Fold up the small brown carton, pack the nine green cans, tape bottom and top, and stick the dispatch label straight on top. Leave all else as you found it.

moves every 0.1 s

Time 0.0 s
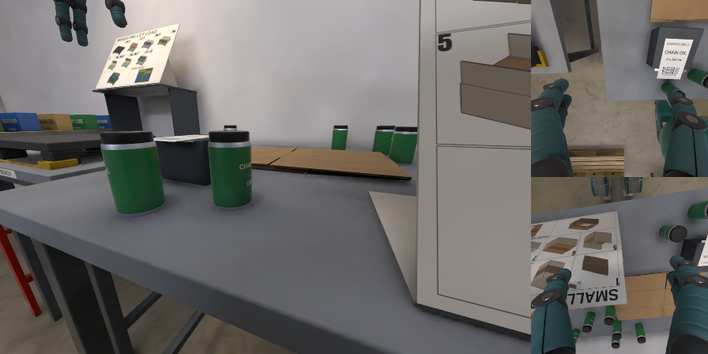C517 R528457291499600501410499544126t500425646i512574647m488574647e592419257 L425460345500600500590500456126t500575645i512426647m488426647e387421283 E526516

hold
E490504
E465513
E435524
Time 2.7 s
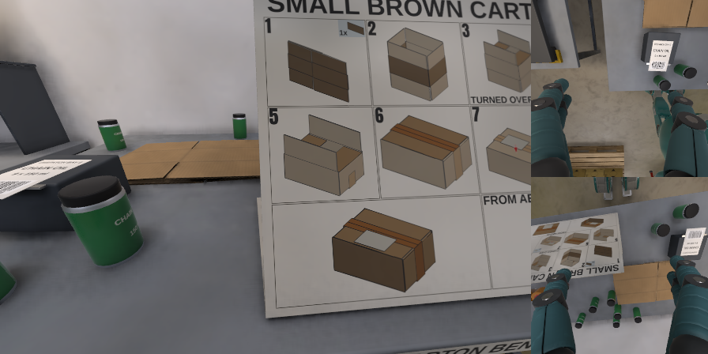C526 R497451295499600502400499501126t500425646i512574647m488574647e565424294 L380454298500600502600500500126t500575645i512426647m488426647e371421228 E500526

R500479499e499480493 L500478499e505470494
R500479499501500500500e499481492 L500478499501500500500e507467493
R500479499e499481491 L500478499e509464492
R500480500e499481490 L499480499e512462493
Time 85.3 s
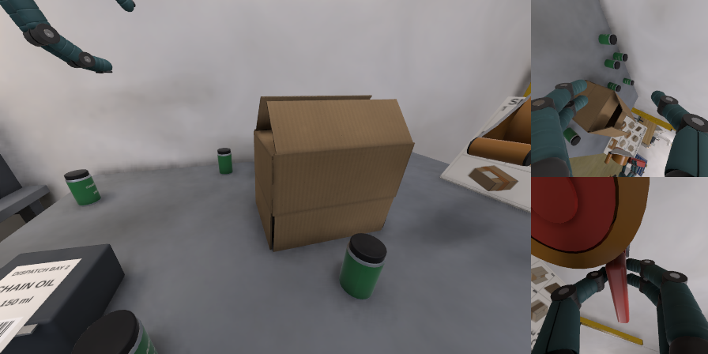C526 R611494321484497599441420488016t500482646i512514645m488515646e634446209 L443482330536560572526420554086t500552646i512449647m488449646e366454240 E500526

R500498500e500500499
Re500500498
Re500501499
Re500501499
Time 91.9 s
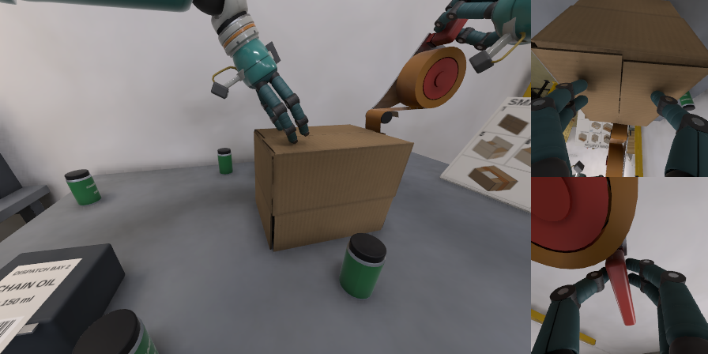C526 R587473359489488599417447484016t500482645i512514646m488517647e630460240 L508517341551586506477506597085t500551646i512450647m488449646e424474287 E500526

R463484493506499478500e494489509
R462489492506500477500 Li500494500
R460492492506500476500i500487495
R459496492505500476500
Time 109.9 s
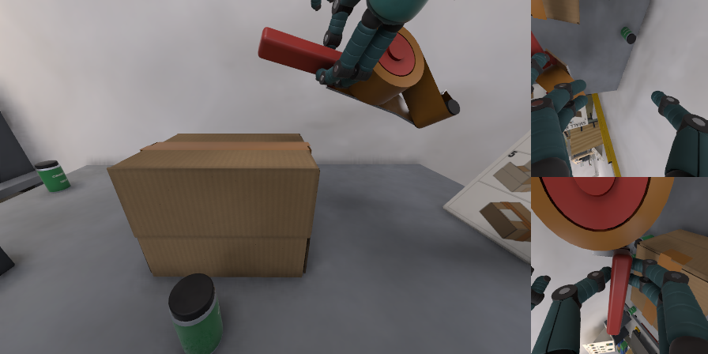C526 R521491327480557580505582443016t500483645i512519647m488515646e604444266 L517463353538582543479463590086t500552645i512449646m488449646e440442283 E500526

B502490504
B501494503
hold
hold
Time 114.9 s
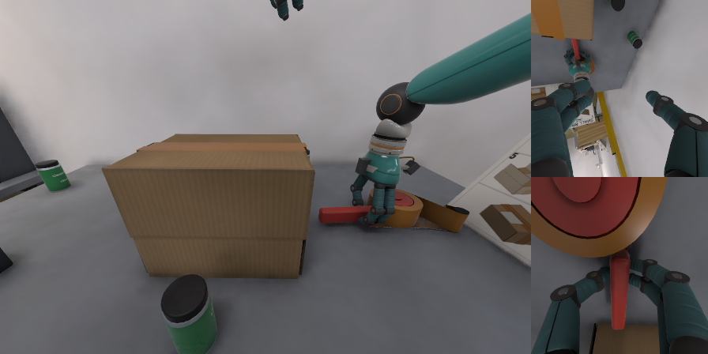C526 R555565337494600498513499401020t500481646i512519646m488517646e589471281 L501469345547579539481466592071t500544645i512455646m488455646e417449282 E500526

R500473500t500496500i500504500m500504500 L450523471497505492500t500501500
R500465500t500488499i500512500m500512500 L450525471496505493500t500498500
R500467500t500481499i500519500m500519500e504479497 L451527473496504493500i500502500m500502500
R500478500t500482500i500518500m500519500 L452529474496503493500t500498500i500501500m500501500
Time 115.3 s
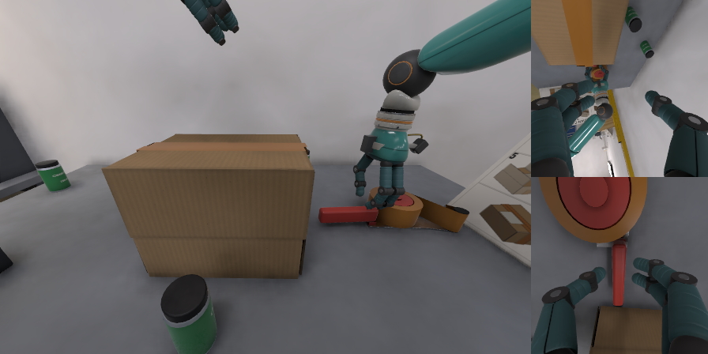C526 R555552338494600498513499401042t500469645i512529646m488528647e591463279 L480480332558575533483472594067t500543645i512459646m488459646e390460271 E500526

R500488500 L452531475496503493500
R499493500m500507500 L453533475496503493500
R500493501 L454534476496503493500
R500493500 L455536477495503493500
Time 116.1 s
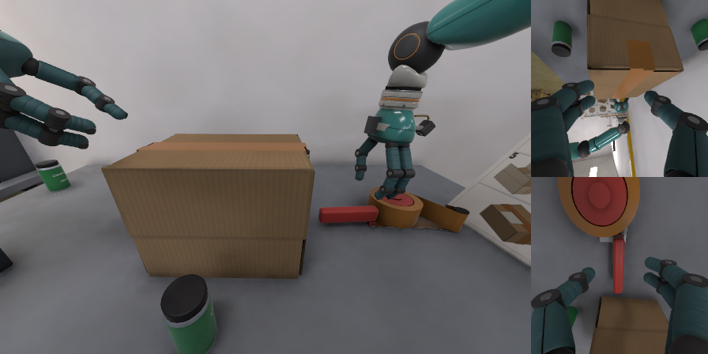C526 R555545337494600498513499401065t500458646i512541646m488541647e592459278 L441511312574565519486487598066t500542645i512459646m488459646e362473235 E500526

R500493500 L461545482495501494500
R500493500 L462547483494501494500
R500493501 L465546484494501495500
R500495501 L471539487495501496500
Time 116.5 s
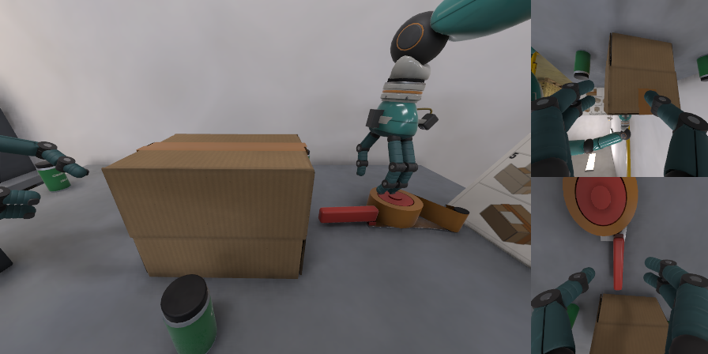C526 R555542337494600498513499401065t500458646i512541646m488541647e593457278 L424531304580559513486497599066t500542645i512459646m488459646e360480226 E500526

R500496500 L479529491497501497500
R500498500 L489516495
L497505498499500500500
R500500500
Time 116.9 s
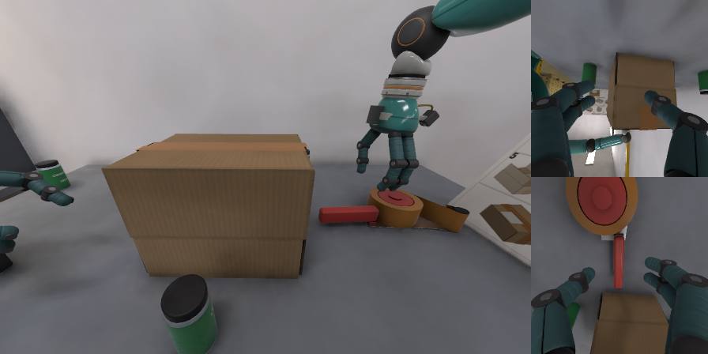C526 R555540338494600498513499401065t500458646i512541646m488541647e593457278 L418539302581557511487500599066t500542645i512459646m488459646e360484225 E500526

hold
B500500499
B502504490
B505509473
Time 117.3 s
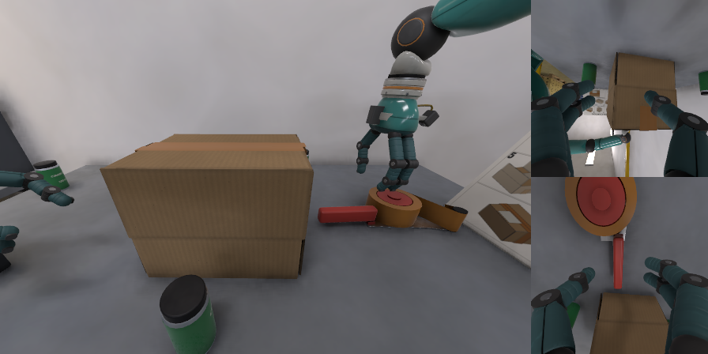C526 R555541338494600498513499401065t500458646i512541646m488541647e593457278 L418539302581557511487500599066t500542645i512459646m488459646e359484225 E500526

B509515456
B512519444
B513520440
B512518444
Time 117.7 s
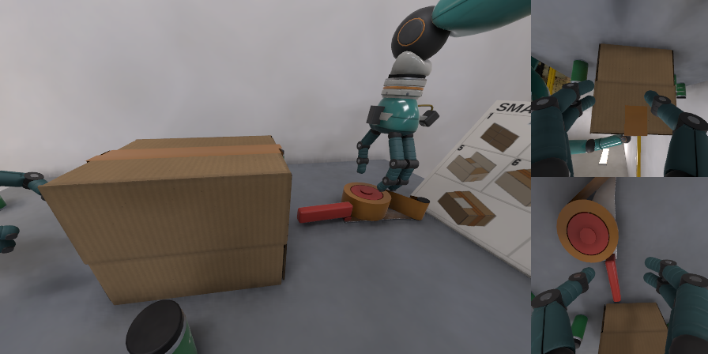C526 R555541338494600498513499401065t500458646i512541646m488541647e593457278 L418539302581557511487500599066t500542645i512459646m488459646e360484225 E500526

B509515454
B506510470
hold
hold
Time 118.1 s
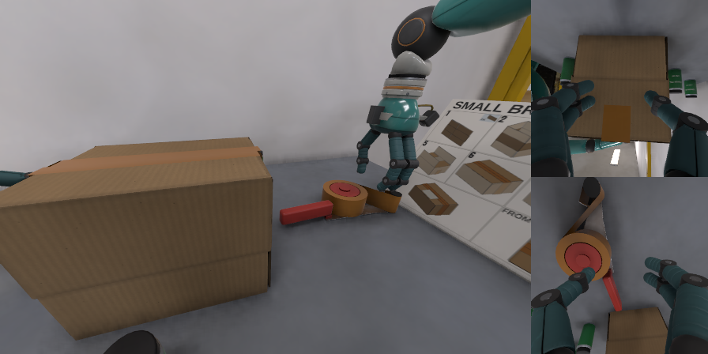C526 R555540338494600498513499401065t500458646i512541646m488541647e593457277 L418539302581557511487500599066t500542645i512459646m488459646e360484225 E500526

hold
hold
hold
R499500500499501500500
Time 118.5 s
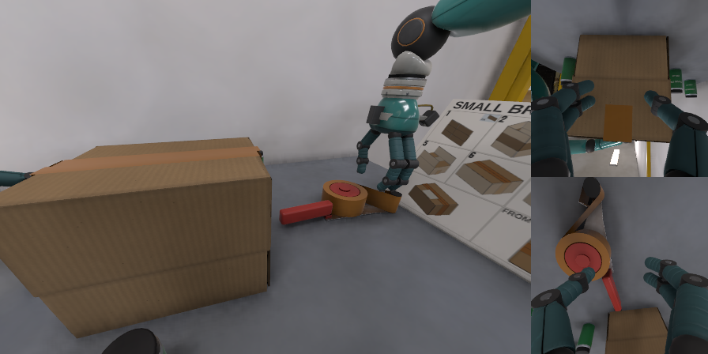C526 R555541338494600498513499401065t500458646i512541646m488541647e593457278 L418539302581557511487500599066t500542645i512459646m488459646e360484225 E500526

R496499500496506501500
R493499499493513501500
R489499499489520502500
R486499499486525503500
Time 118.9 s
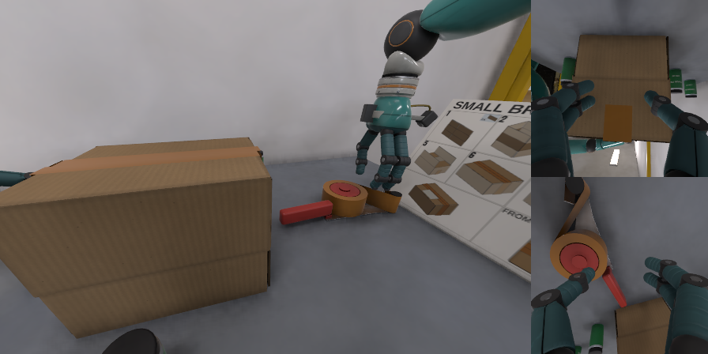C526 R553540337492599491499491400065t500458646i512541646m488541647e589459280 L418539302581557511487500599066t500542645i512459646m488459646e360484225 E500526

R485499499484526503500
R485499498484527503500e479513509
R485499498485527503500
R485499498485527503500
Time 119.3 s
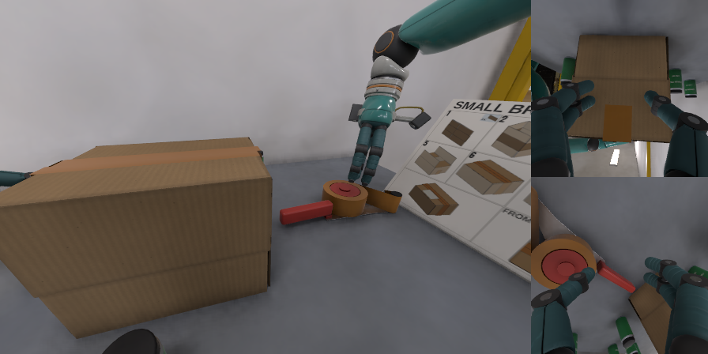C526 R545539336478593473457465417065t500458646i512541646m488541647e581465284 L418539302581557511487500599066t500542645i512459646m488459646e360484225 E500526

R484499498484527503500
R484499498484527503500
R484499497485527503500
R484499497485527503500
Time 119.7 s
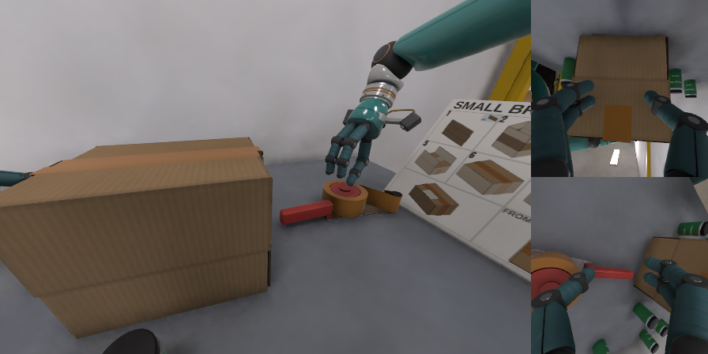C526 R537539334460584464431446451065t500458646i512541646m488541647e577472285 L418539302581557511487500599066t500542645i512459646m488459646e360484225 E500526

R484499497484527503500e508517497
R483499496484526504500e514519495
R484500496484527504500e520516492
R484498496485527503500e522512490
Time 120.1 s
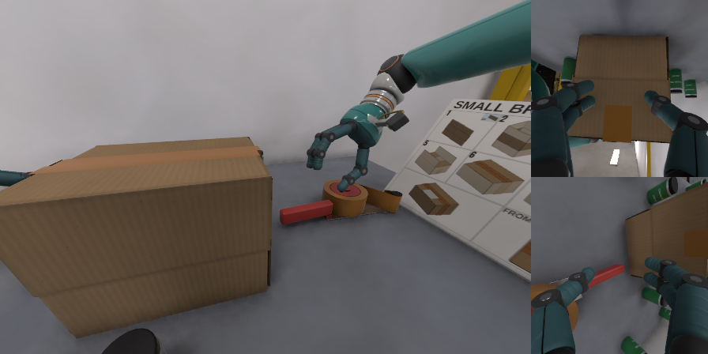C526 R529538333441573466424436496065t500458646i512541646m488541647e582479283 L418538302581557511487500599066t500542645i512459646m488459646e360484225 E500526

R483499495484527503500e524513489
R483499496484527503500e525512488
R484500495484527503500e526511487
R484498496485527504500e526510485
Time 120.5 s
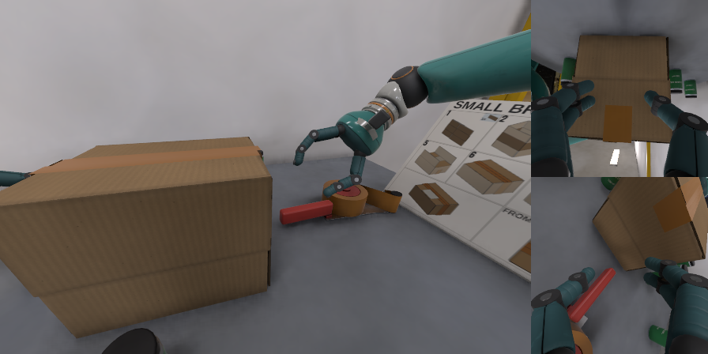C526 R523538332427564475432436536065t500458646i512541646m488541647e593484278 L418539302581557511487500599066t500542645i512459646m488459646e360484225 E500526

R484499495485528504500e524509484
R484500495484528503500e522504486
R485498496484527503500e520500487
R485501495484527503500e517504488
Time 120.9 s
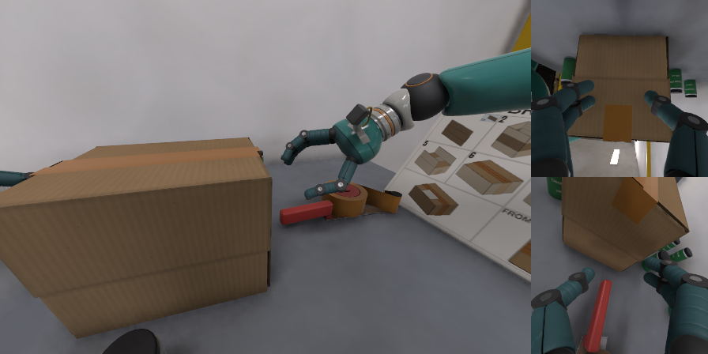C526 R514537330417556496462448577066t500458646i512541646m488541647e602486272 L418539302581557511487500599066t500542645i512459646m488459646e360484225 E500526

R485498495484527503500
R485497495485526504500
R487499496487522503500
R490500498490517502500
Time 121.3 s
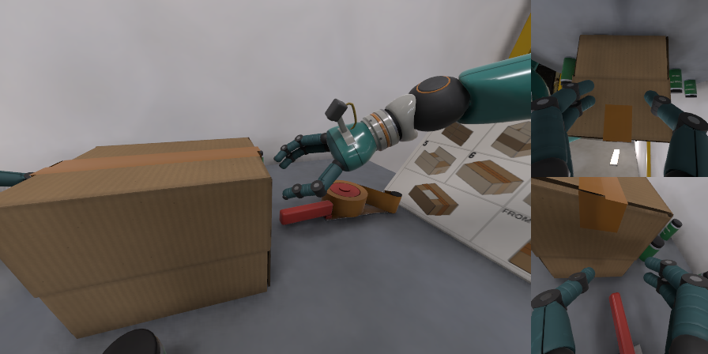C526 R508536329417553516497466594066t500458646i512541646m488541647e607483269 L418539302581557511487500599066t500542645i512459646m488459646e360484225 E500526

R496499499495509501500
R499500499
R500501500500500500500
hold
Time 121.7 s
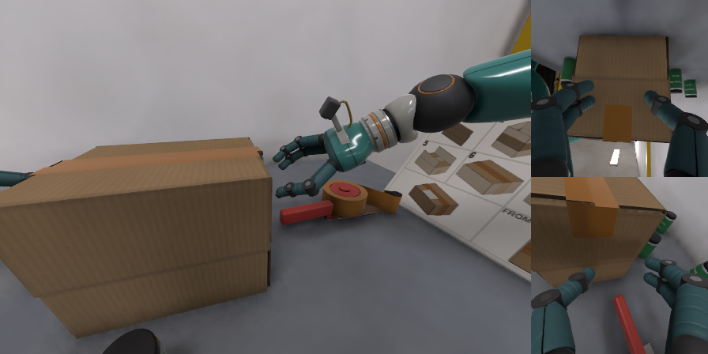C526 R507536328418553521505471595066t500458646i512541646m488541647e607481269 L418539302581557511487500599066t500542645i512459646m488459646e360484225 E500526

hold
hold
R493500499 L508500502500501500500
R486500499 L516500505
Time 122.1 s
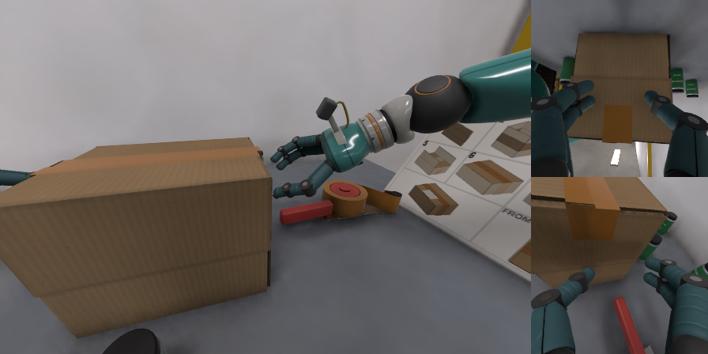C526 R505536328417553520505471595066t500458646i512541646m488541647e606481269 L421539302581557510488500599066t500542645i512459646m488459646e360484225 E500526

R484500499 L518500505
R487500499 L515500504500501500500
R489500498 L512500503
R492500498 L509500502
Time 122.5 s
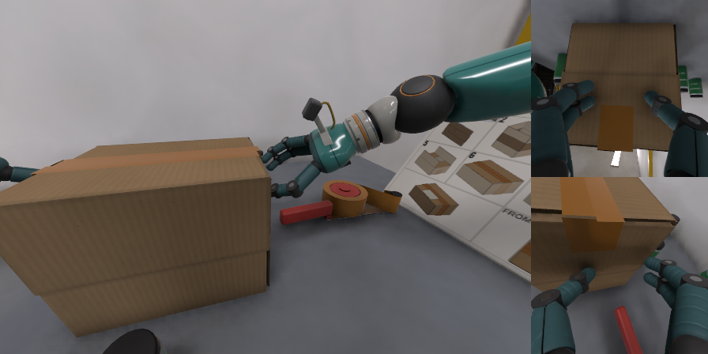C526 R501536328418553521505470595065t500459645i512541646m488541647e603480272 L425539304581558510488500599067t500543645i512459646m488459646e361486228 E500526

R492499498
R492499498499501501500 Lm500500501
Rt500496501 Lt500499500
Rt500495501
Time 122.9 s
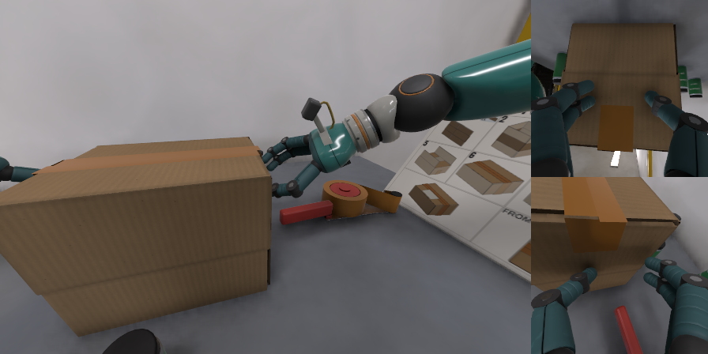C526 R501537328418554520504471596063t500461645i512541646m488541647e603479272 L426539304581558510488500599067t500543645i512459646m488459646e361486228 E500526

R492496498 L507497500t500499501
R492482498t500494501 L507483500502501499500t500499501m500500501
R492469498t500494501e499474503 L507469500506501500500t500499501
R491470498t500493501 L508471499513501501500
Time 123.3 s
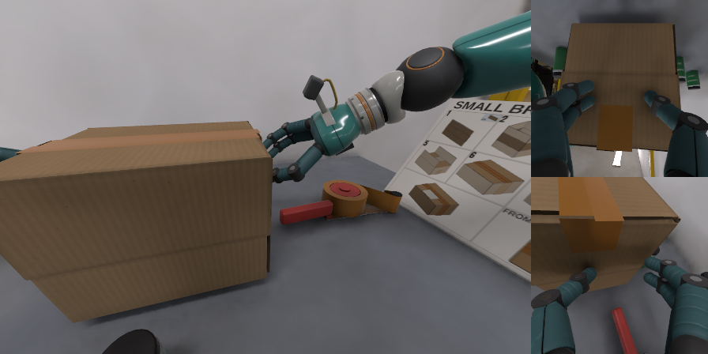C526 R500528328418554520504470595063t500460645i512541646m488541647e603474272 L426530304580558514487494599066t500542645i512459646m488458646e360482226 E500526

R492480498 L508481498519501501500
R492488497t500493501 L507488498521502500500
R491491498t500493501 L507492499522502500500m500501501
R491494498t500493501 L507495499523502500500
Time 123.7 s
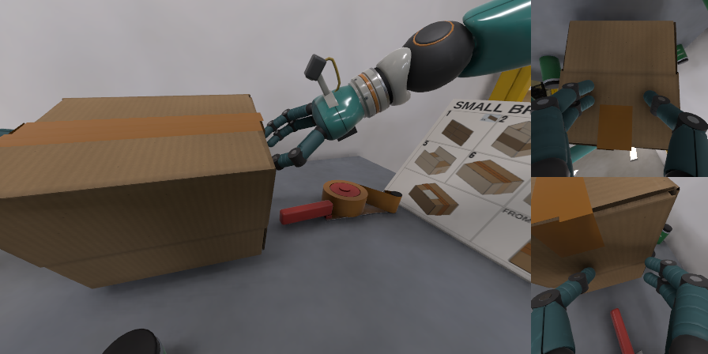C526 R500524328418554520504470595065t500459645i512541646m488541647e604469272 L426526304579554528489467594066t500541645i512459646m488458646e357477218 E500526

R491495498 L508496498523503499500
L508499498523504497500m500502501
L508501499523504496500t500501501
R491500497 L507503500522505497500m500503501
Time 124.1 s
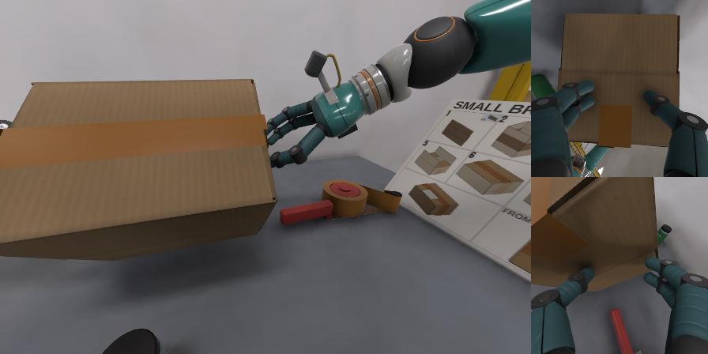C526 R501523328418554520504470595066t500458645i512541646m488541647e604469272 L426526304582538542491434575066t500541646i512459646m488458647e357485210 E500526

R491502497 L508504500522506497500
R491503498 L508505500522507497500t500501500
R491503498 L508505500521508497500t500501500
R491503497 L508506501521509497500
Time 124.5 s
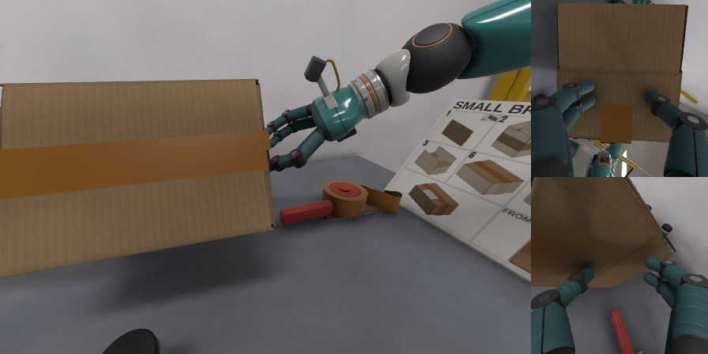C526 R501524328418554520504470595066t500457645i512541646m488541647e604470272 L426527304588521543495414551066t500542646i512459646m488459647e362503205 E500526

R491504497 L509506501521510497500
R491504497 L509505501521510498500
R491503497 L509505502520511498500
R491503497 L508505503520511499500
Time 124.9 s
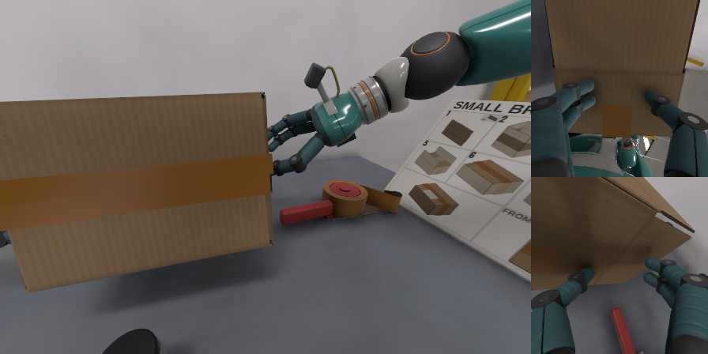C526 R501526328418554520504470595066t500458645i512541646m488541647e604471272 L426529304594506533498403524066t500542646i512459646m488459647e369517209 E500526

R491504497 L508504503520512500500
R491504497t500495501 L508504502519512502500
R491504497 L508504502519512503500
R491503497 L507504502519512504500
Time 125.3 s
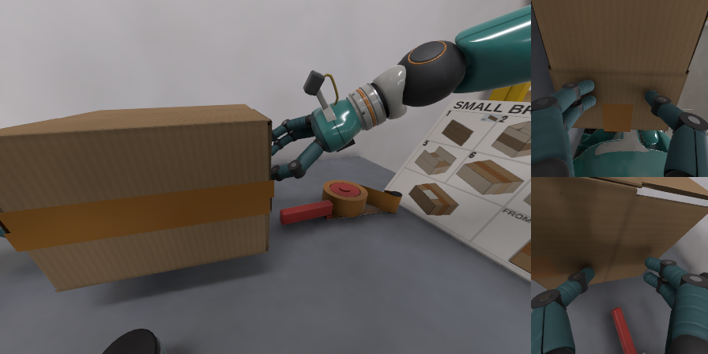C526 R501529328418554520504471596066t500457646i512541646m488541647e604473272 L426531304598502517503400495067t500543646i512459646m488460647e374522218 E500526

R491503498 L507503503519512506500m500501500
R491503498 L507503502518512508500t500499500i500500501
R491503498 L508504501518512509500m500500499
R491503498t500497501 L508505501518511510500t500498500m500498499
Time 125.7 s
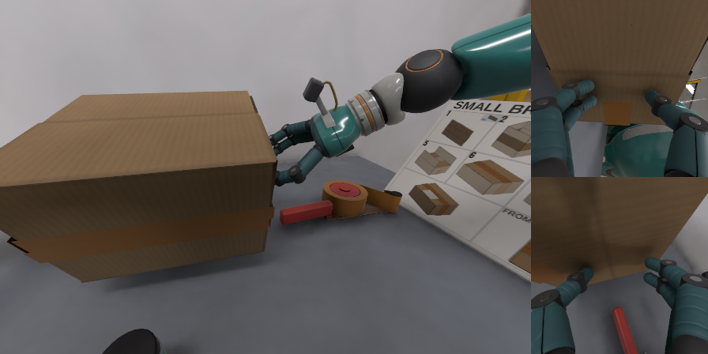C526 R501531328418554520503470595067t500456646i512541646m488541647e604474272 L426533304599510503511406467066t500543645i512459646m488461647e377521228 E500526

R491503498 L508505501518510511500m500498500
R490503498 L507504501518510511500
R490503497t500497500 L507505502518509512500t500498501i500500501
R490504497 L507506501518508512500
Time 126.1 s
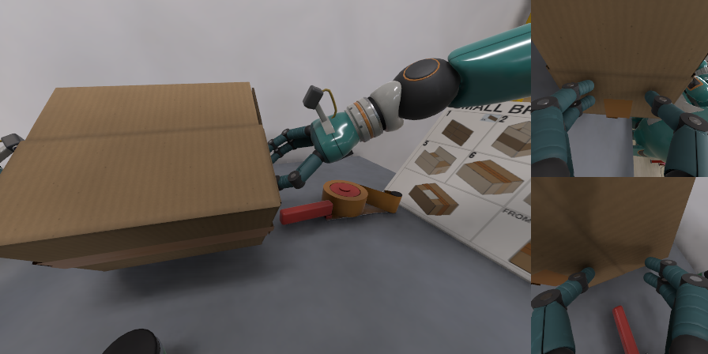C526 R501533328418554520503470595065t500459646i512541646m488541647e603476272 L426535304596526495518421441067t500543645i512459647m488459647e377518233 E500526

R490505497 L508506501518507512500t500498501i500500501
R490506497 L508506501519505513500
R490506497t500494501 L508506501519504512500t500498501
R490507496t500493501 L507508500519503512500
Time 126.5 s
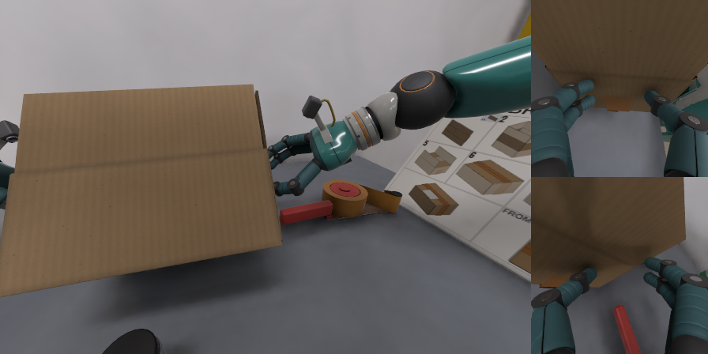C526 R501536328418554520504470595062t500461645i512541646m488541647e603479272 L426538304590543496524444420067t500542645i512458647m488459647e375516232 E500526

R490508496t500492501 L507508500520502511500
R490508496t500491501 L508509500521501510500
R490509497t500490501 L508510500521500509500i500501500
R490510496t500489501 L507511500522499508500
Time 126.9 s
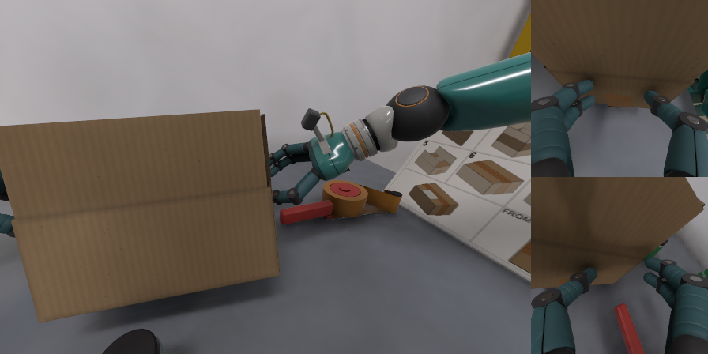C526 R501541328418554520504470595062t500461645i512541646m488541647e602482272 L426542304583555509527475407067t500542646i512458647m488459647e373517225 E500526

R490512496e494507503 L507512500521499507500i500502500
R490513496t500488501 L508514500517498505500
R490515496 L508516500513498503500
R490516495t500488501 L508516501
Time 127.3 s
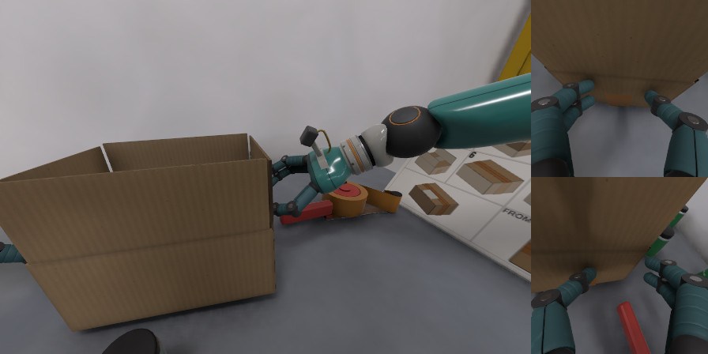C526 R501547329418554521504470595063t500460645i512541646m488541647e601486272 L426548303579557522528499404067t500543646i512459647m488459647e373521217 E500526

R490516495 L507516502503498500500
R489510495t500488501 L507511502
R489504495499501502500
hold
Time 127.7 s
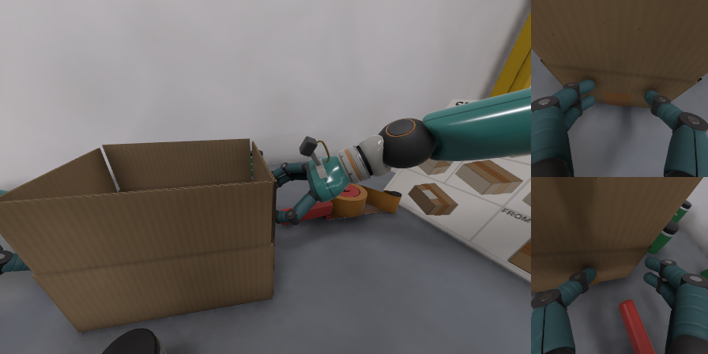C526 R501550329418554521504470595063t500460645i512541646m488541647e601490271 L426551304579557523528500404066t500542646i512460647m488459647e374522216 E500526

Rt500487501 Lt500498500
R490503496 L506504501
R495502497 L501504500
R501502498 L494503499
